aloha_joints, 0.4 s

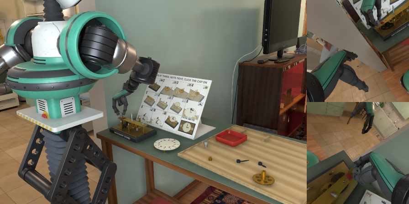R joints 65 -9 -87 47 100 -58 -67, 413 199 919, 1 0 -100, -36 93 0, 16, tips 15 31 124, 24 62 126, 6 62 125, -10 43 56, -22 42 51. L joints -57 20 37 139 45 -54 -8, 229 382 941, 0 1 -100, -100 0 0, 96, tips 15 12 123, 21 -106 124, 4 -106 125, -13 -107 122, -28 -104 102. Torso joints 396. Base. Camera -470 -890 1390, 69 66 -29, 68 -73 -5
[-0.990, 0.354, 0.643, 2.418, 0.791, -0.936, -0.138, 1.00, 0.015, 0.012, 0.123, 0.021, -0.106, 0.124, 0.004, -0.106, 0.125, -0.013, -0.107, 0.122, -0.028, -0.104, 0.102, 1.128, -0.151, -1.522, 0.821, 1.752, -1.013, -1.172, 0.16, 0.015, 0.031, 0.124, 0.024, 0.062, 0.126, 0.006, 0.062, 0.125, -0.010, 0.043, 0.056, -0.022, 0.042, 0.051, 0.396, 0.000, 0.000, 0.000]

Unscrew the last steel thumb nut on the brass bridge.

[-0.989, 0.354, 0.642, 2.418, 0.790, -0.936, -0.137, 1.00, 0.015, 0.012, 0.123, 0.021, -0.106, 0.124, 0.004, -0.106, 0.125, -0.013, -0.107, 0.122, -0.028, -0.104, 0.102, 1.129, -0.095, -1.546, 0.927, 1.696, -0.927, -0.996, 0.21, 0.016, 0.029, 0.124, 0.025, 0.064, 0.126, 0.006, 0.065, 0.126, -0.010, 0.042, 0.057, -0.022, 0.041, 0.052, 0.396, 0.000, 0.000, 0.000]
